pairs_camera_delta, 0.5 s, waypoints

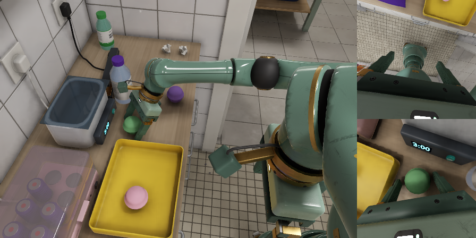R -143 23 824, -46 72 51, -46 -69 56, 81. L 128 125 387, -3 64 77, 12 -76 64, 110. Camera 1527, 3 -64 -77

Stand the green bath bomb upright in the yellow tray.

R: position x=+0 y=-4 z=-4 grip=-37 | L: position x=+0 y=+0 z=+0
